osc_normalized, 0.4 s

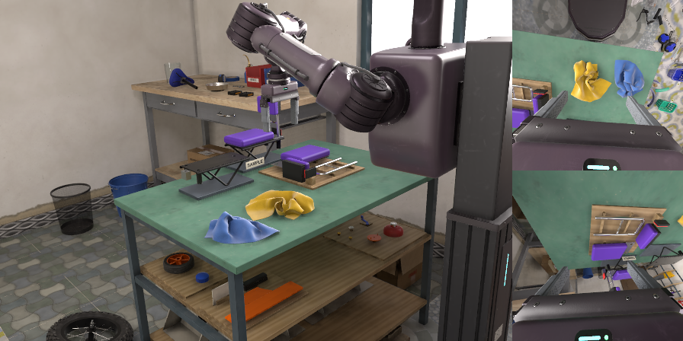R 543 -528 252, 59 18 -79, -15 98 11, 110. L 478 47 307, 0 0 -100, 0 100 0, 110. Base. Camera -488 1061 630, 69 -65 -32, -69 -72 -5

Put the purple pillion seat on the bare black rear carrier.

[0.011, -0.021, -0.010, 0.004, 0.002, 0.000, -1.00, 0.003, -0.021, 0.000, 0.005, 0.002, 0.000, -1.00, 0.220, -0.543, -0.169]
